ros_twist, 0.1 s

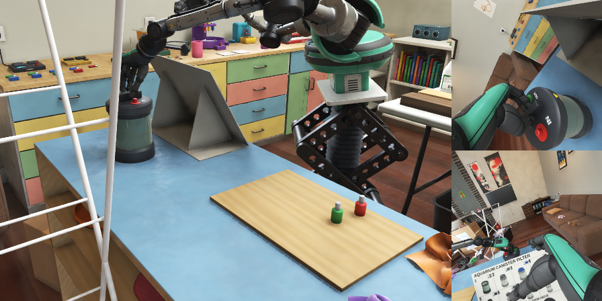R 521 -67 393, -14 85 -51, 97 22 12, 96, tips 15 -12 123, 21 106 124, 4 106 125, -13 107 122, -28 104 102. L 668 288 196, 28 22 -93, -66 75 -2, 15, tips 15 -31 124, 23 -62 125, 6 -62 125, -10 -42 56, -22 -42 50. Base. Camera 309 1463 526, 6 -92 -39, -100 -7 1

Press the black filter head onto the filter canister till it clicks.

right_twist: {linear: {x: 0.000, y: 0.000, z: 0.000}, angular: {x: 0.00, y: 0.00, z: 0.00}}
right_gripper: {position: 0.096}
right_thumb: {thumb_x: 0.000, thumb_y: 0.000, thumb_z: 0.000}
right_index: {index_x: 0.000, index_y: 0.000, index_z: 0.000}
right_middle: {middle_x: 0.000, middle_y: 0.000, middle_z: 0.000}
right_ring: {ring_x: 0.000, ring_y: 0.000, ring_z: 0.000}
right_little: {little_x: 0.000, little_y: 0.000, little_z: 0.000}
left_twist: {linear: {x: 0.018, y: 0.094, z: 0.135}, angular: {x: 0.05, y: -0.08, z: 0.17}}
left_gripper: {position: 0.026}
left_thumb: {thumb_x: 0.000, thumb_y: 0.022, thumb_z: 0.000}
left_index: {index_x: -0.001, index_y: -0.022, index_z: 0.000}
left_middle: {middle_x: 0.000, middle_y: -0.026, middle_z: 0.000}
left_ring: {ring_x: 0.001, ring_y: 0.014, ring_z: 0.022}
left_little: {little_x: -0.002, little_y: 0.012, little_z: 0.015}
cmd_vel: {linear: {x: 0.000, y: 0.000}, angular: {z: 0.00}}
